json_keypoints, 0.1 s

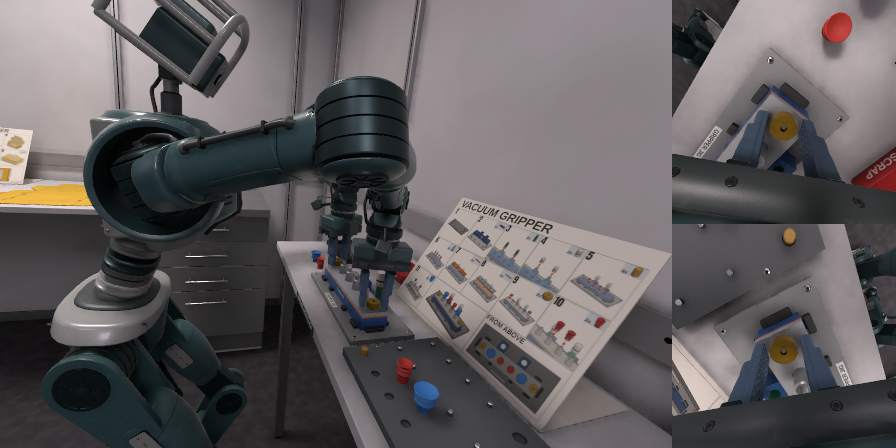R 421 -205 55, -1 0 -100, -97 22 1, 34. L 418 26 54, 0 1 -100, 89 45 1, 34. Base. Camera 149 -727 345, 31 92 -24, 95 -29 10
{"right": {"points": [422.1, -204.6, 174.6, 447.2, -210.6, 54.3, 394.4, -198.5, 54.9]}, "left": {"points": [417.9, 24.7, 174.4, 442.4, 37.9, 54.6, 394.1, 13.3, 54.3]}, "base": [0.0, 0.0, 0.000]}

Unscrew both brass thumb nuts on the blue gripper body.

{"right": {"points": [421.8, -204.7, 174.6, 438.9, -208.8, 54.4, 402.6, -200.5, 54.7]}, "left": {"points": [418.1, 24.7, 174.2, 434.9, 34.1, 54.3, 401.9, 17.0, 54.1]}, "base": [0.1, 0.0, 0.000]}
